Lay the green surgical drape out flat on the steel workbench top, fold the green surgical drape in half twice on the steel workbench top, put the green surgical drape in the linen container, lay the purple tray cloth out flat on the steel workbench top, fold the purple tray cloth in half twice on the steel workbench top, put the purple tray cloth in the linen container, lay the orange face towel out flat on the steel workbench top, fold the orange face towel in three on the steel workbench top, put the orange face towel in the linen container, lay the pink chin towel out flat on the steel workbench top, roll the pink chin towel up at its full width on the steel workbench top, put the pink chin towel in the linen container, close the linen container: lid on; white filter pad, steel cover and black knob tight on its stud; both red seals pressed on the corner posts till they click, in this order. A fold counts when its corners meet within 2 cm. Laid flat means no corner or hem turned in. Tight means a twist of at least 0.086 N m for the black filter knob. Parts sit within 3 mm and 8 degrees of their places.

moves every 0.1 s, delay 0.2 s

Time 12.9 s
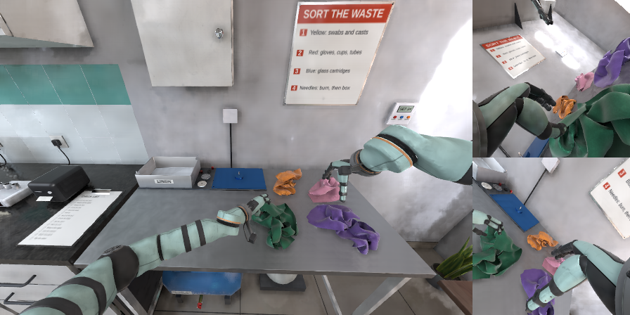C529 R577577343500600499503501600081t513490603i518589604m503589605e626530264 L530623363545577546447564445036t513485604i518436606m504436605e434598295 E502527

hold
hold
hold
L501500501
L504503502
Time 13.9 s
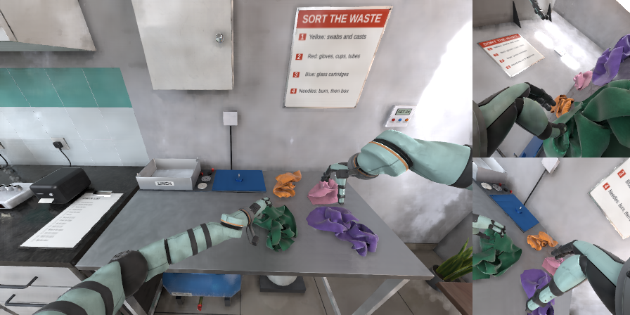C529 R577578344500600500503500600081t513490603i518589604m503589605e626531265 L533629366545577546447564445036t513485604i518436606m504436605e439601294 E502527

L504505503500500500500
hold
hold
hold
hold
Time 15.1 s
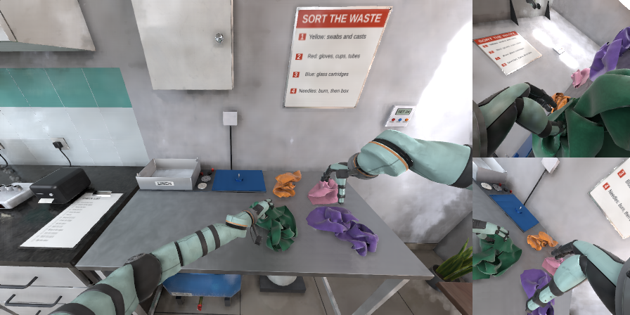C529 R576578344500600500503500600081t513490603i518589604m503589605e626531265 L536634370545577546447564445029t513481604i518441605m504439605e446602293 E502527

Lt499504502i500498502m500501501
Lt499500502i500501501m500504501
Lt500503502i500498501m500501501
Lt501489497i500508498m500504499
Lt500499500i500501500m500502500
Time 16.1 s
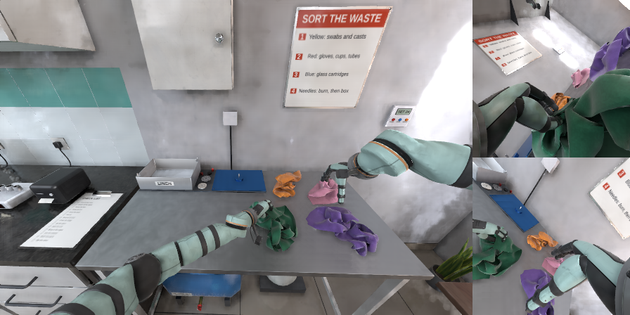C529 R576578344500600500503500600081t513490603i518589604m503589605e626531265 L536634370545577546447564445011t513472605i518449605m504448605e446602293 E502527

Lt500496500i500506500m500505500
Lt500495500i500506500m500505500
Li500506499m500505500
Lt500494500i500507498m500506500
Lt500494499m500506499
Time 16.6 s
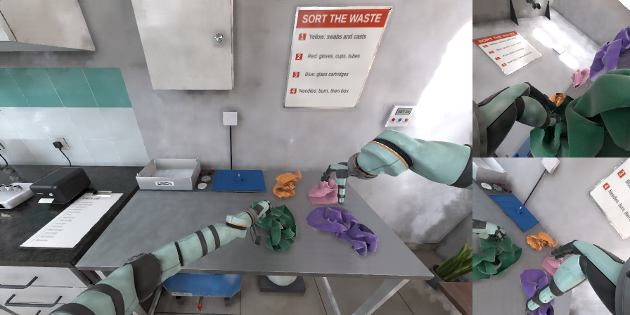C529 R576578344500600500503500600081t513490603i518589604m503589605e626531265 L536634370545577546447564445000t513468605i518456606m504455606e446602293 E502527

Lt500491497i499506498m500503498
Lt501479492i498513494m500507496
Lt503469486i497520490m501510494
Lt504465482i497523488m501512493
hold
hold
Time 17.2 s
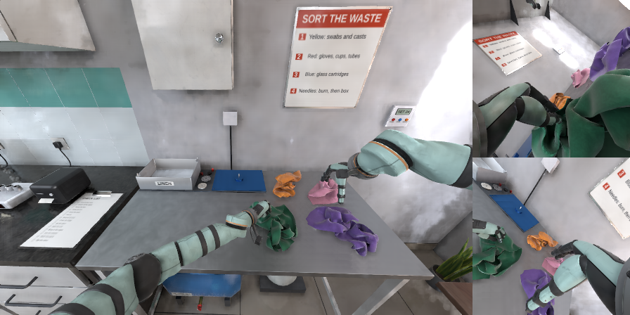C529 R576578344500600500503500600081t513490603i518589604m503589605e626531265 L536634370545577546447564445000t513468606i517457606m505457606e446602293 E502527

hold
L498491499
L496482498
L493472498
L490464498
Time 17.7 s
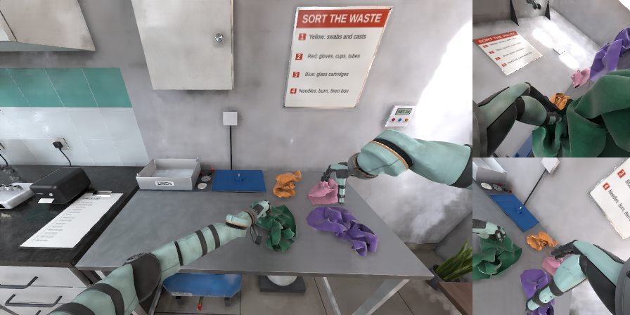C529 R576578344500600500503500600081t513490603i518589604m503589605e626531265 L536632370545577546447564445000t513468606i518458605m504457606e446601294 E502527

L489460497
L488461496
L487461496e480472512
L485462496
L482464495
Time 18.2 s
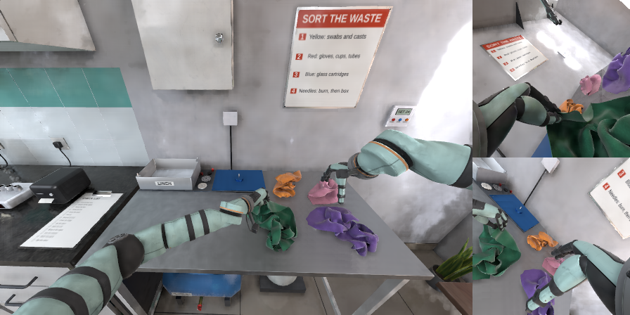C529 R576578344500600500503500600081t513490603i518589604m503589605e626531265 L531614368545577546447564445000t513468606i518458605m504457606e435591300 E502527

L479465495
L477466496
L476467496
L475467495
L474467494
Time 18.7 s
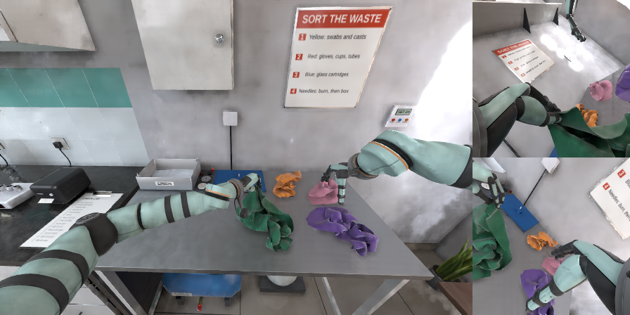C529 R577579344500600500503500600081t513490603i518589604m503589605e626531265 L520594366545577546447564445000t513468606i518458605m504457606e419574303 E502527

L474466494e476467496
L475466494
L476466495
L477465495499499500500
L478465494499497501500
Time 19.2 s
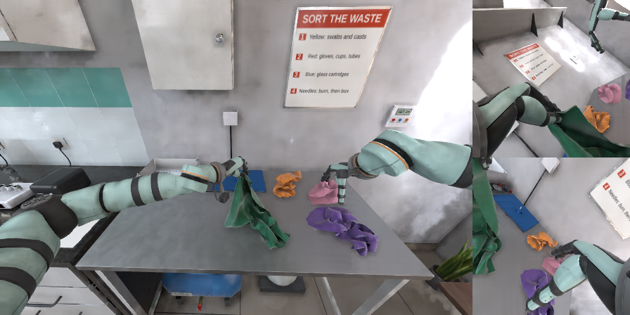C529 R577578344500600500503500600081t513490603i518589604m503589605e626531265 L508577364545577546447564445000t513468606i518458606m504457606e408561301 E502527

L480465494498495502500
L482464494497493502500
L482463494498492502500
L482463494498493502500e493468488
L482463494498493502500
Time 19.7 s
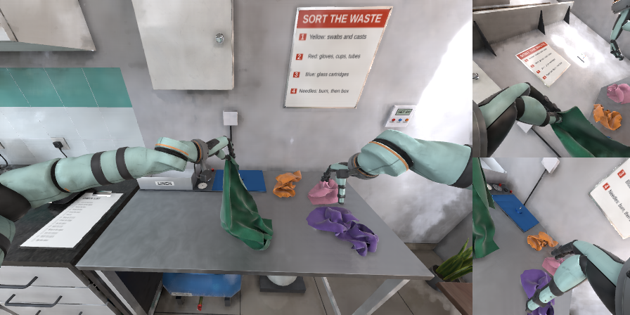C529 R577578344500600500503500600081t513490603i518589604m503589605e626531265 L495557361539579547451561438000t513468606i518458606m504457606e399540294 E502527

L483462494498493502500
L484465494497493502500
L488472495498494501500
L492480497499496501500
L496489498
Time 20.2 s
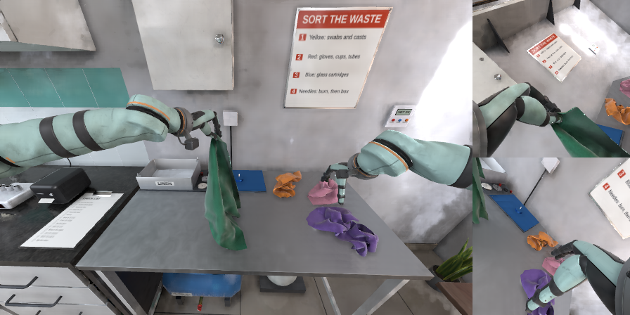C529 R577578344500600500503500600081t513490603i518589604m503589605e626531265 L486538358530582548458557430000t513468606i518458606m504457606e397527288 E502527

hold
hold
hold
hold
hold
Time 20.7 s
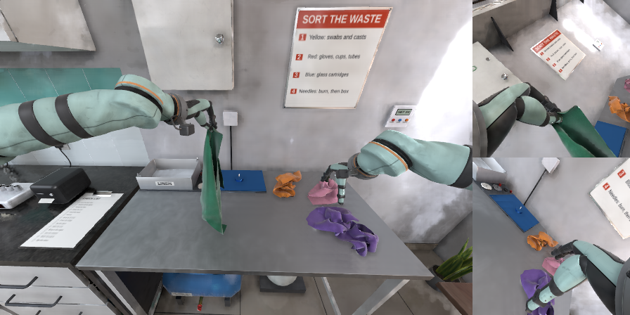C529 R577579344500600500503500600081t513490603i518589604m503589605e626531265 L484534358528583549459556428000t513468606i518458606m504457606e397525288 E502527

L500499498
hold
hold
hold
hold
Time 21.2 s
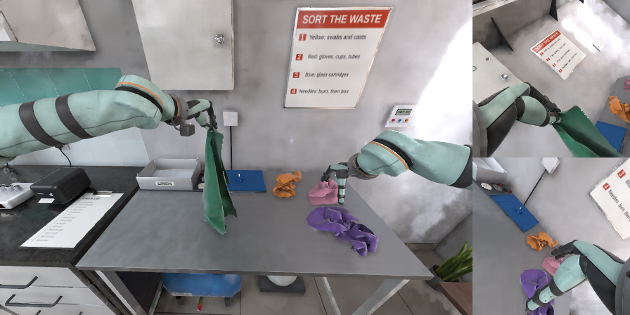C529 R577578344500600500503500600081t513490603i518589604m503589605e626531265 L485535358528583549459556428000t513468606i518458606m504457606e397525288 E502527

hold
hold
hold
hold
hold
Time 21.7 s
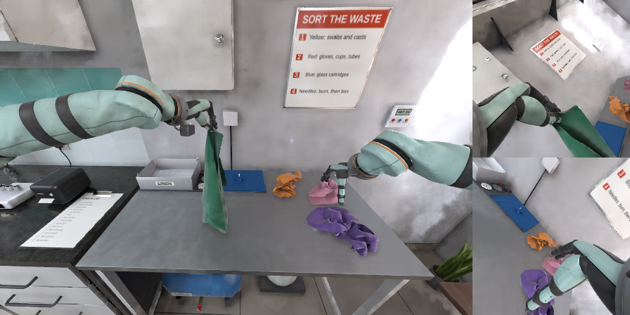C529 R577578344500600500503500600081t513490603i518589604m503589605e626531265 L485535358528583549459556428000t513468606i518458606m504457606e397525288 E502527

hold
hold
hold
hold
hold
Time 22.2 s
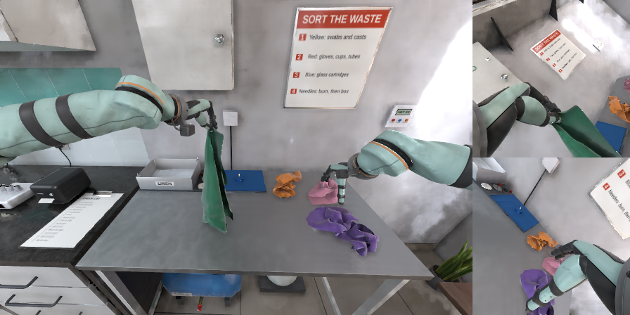C529 R577578344500600500503500600081t513490603i518589604m503589605e626531265 L485535358528583549459556428000t513468606i518458606m504457606e397525288 E502527

hold
hold
hold
hold
hold
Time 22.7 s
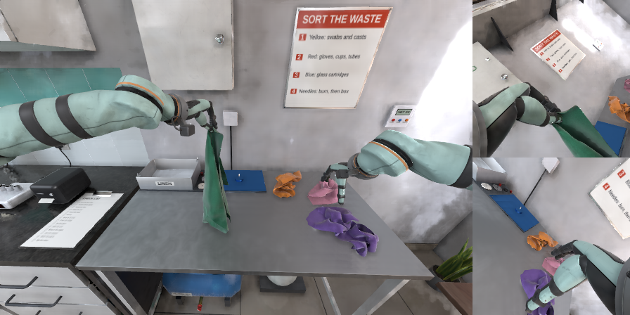C529 R577578344500600500503500600081t513490603i518589604m503589605e626531265 L485535358528583549459556428000t513468606i518458606m504457606e397525288 E502527

hold
hold
hold
hold
hold
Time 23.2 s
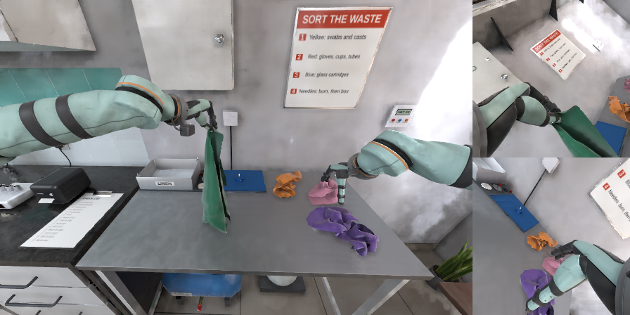C529 R577578344500600500503500600081t513490603i518589604m503589605e626531265 L485535358528583549459556428000t513468606i518458606m504457606e397525288 E502527

hold
hold
hold
hold
hold
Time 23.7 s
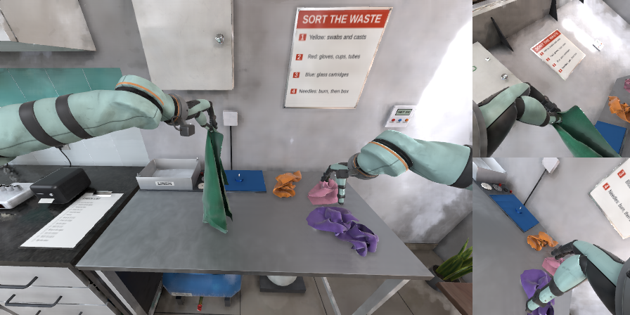C529 R577578344500600500503500600081t513490603i518589604m503589605e626531265 L485535358528583549459556428000t513468606i518458606m504457606e397525288 E502527

hold
hold
hold
hold
hold
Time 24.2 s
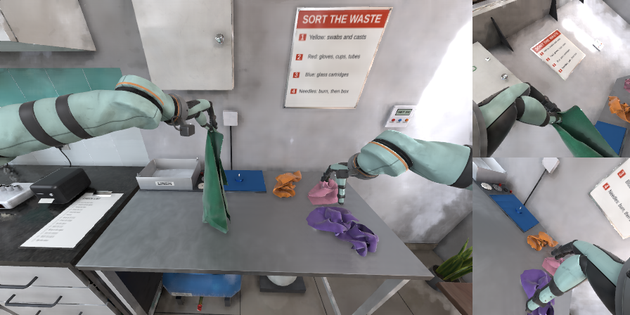C529 R577578344500600500503500600081t513490603i518589604m503589605e626531265 L485535358528583549459556428000t513468606i518458606m504457606e397525288 E502527

hold
hold
hold
hold
hold
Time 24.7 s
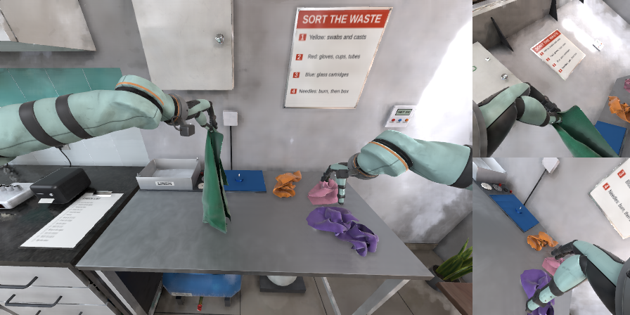C529 R577578344500600500503500600081t513490603i518589604m503589605e626531265 L485535358528583549459556428000t513468606i518458606m504457606e397525288 E502527

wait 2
R497500499500500502500m500499500 L500496498500498500500
R494502500500500505500t500502501i500498501m500498500 L499494498500496500500
R491504503501500509500t500506501i500496501 L499492499500494500500
R487507504501500512500t500502501i500498501m500498500 L499490499500492500500
R486508504500500513500t500504501i500497501 L499488498500491500500
R486508504500500513500t500510503i500494502m500496501 L499488498501490500500
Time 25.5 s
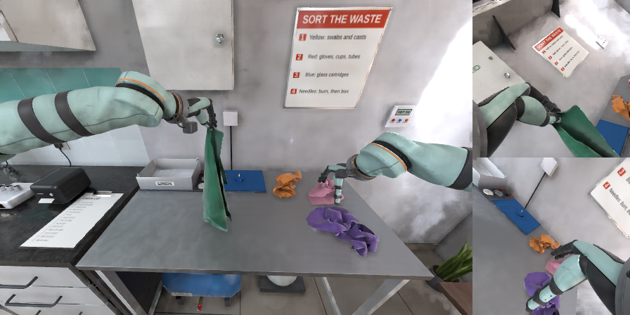C529 R574580345492600500503500600081t513491604i518587605m503588605e627532265 L485533358526583550463556426000t513468606i518458606m504457606e399524288 E502527

R485508505501500513500t500502500i500497500m500499500 L499488499501490500500
R485507505501500513500t500507501i500495501m500496500 L500488499500491500500
R485508504501500513500t500497499i500503499m500499500 L499488498500491500500
R485508504501500514500t500500499i500498499m500496500 L499488498500490500500
R485508504501500514500t500499499m500496500 L499488498500490500500
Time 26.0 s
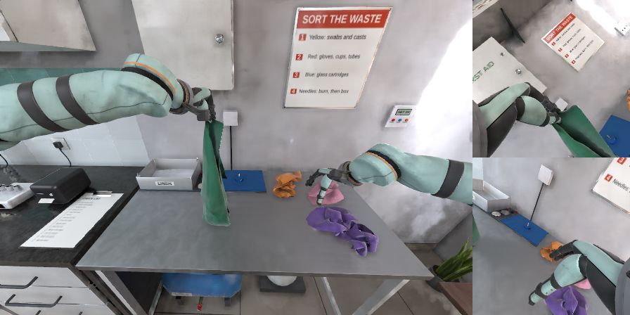C529 R565585348468595500503501600073t513498605i518581606m503585605e627538268 L484527358516583554477556421000t512468606i518458606m504457606e403518289 E502527

R486508504501500513500t500500499m500496500 L499488498500491500500
R485508504500500513500m500499500 L499488498500491500500
R485509504500500513500t500509501i500495501m500497500 L499488498500490501500
R484509504501500513500t500501500i500498500m500498500 L499488498500490501500
R485508504501501513500t500503500i500496500m500495500 L499487499501491500500
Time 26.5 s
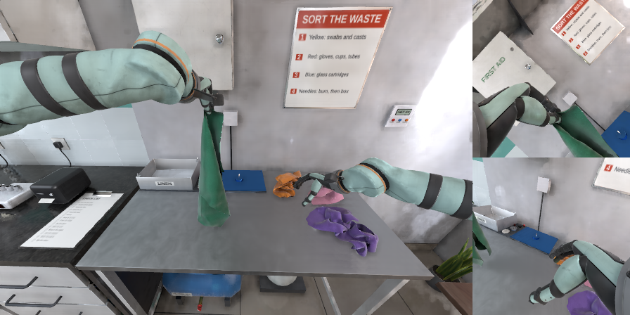C529 R556591351445584500502501600069t513498605i518579605m503580606e627545270 L484521357507583556491556418000t512468606i518458606m504457606e409513289 E502527

R485508504501501514500t500501499 L499487498501491500500
R484508504501500514500i500496500m500495500 L499488498500490500500
R484509504501500513500t500503500 L499489498500490500500
R484509504501500513500t500504500i500497500 L499488499500491500500
R485509505501500513500t500514499i500491499m500495499 L499488499500491500500e515488497
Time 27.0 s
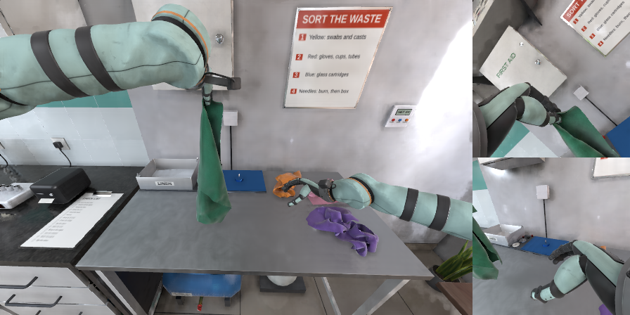C529 R547596354426567501502501600059t513503605i518574605m503575606e626555273 L483515357496583556506556417000t512468606i518458606m504457606e417506289 E502527

R484509505500500513500t500504500i500497500m500496500 L499488498500491500500
R484509504500500513500m500498500 L499488498501491500500
R485509504501500512500t500498500i500501500m500498500 L499489499501491500500
R488506504501501510500 L499491499500493500500
R492503502501501507500 L499493499500495500500
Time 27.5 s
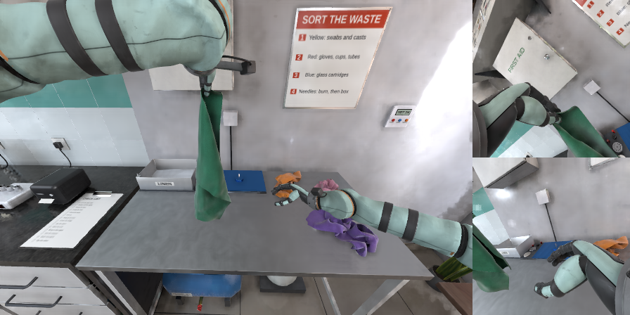C529 R538602357411546501502501600046t513511605i518568605m504570605e622568276 L483510357486583554521556420000t512468606i518458606m504457606e425501288 E502527

R495501500
R498499498500500501500
R498498498
hold
hold
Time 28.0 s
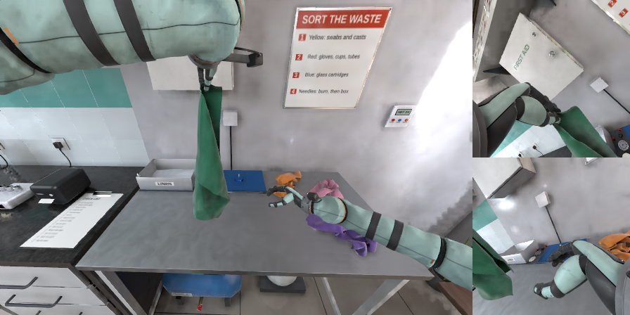C529 R534604358407536502502500600045t513510604i518568605m504568605e619578276 L483507357482583553527556422000t512468606i518458606m504457606e429498287 E502527

hold
R499497498 L498498498
hold
R498497498 L498499498
L498499499
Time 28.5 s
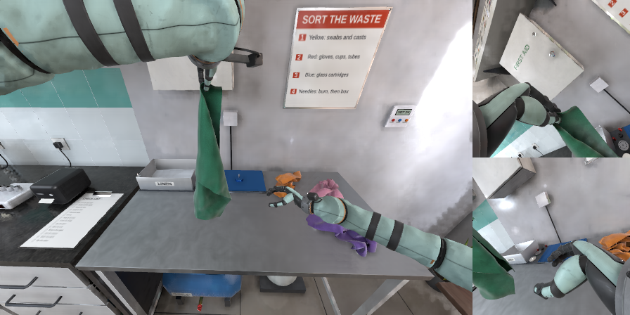C529 R534604358407536502502501600045t513510604i518568605m504568605e619577276 L483507357482583553527556422000t512468606i518458606m504457606e429498287 E502527

hold
hold
hold
hold
hold
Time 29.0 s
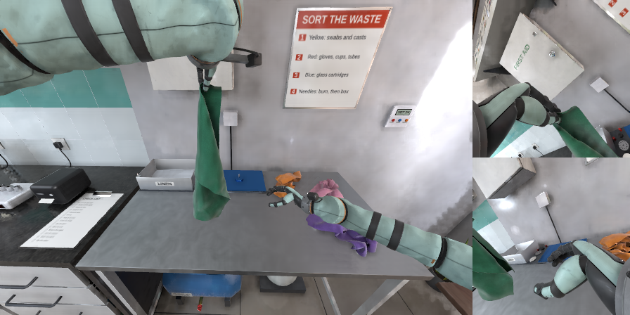C529 R534603358407536502502501600045t513510604i518568605m504568605e619577276 L483507357482583553527556422000t512468606i518458606m504457606e429499287 E502527

hold
hold
hold
hold
hold
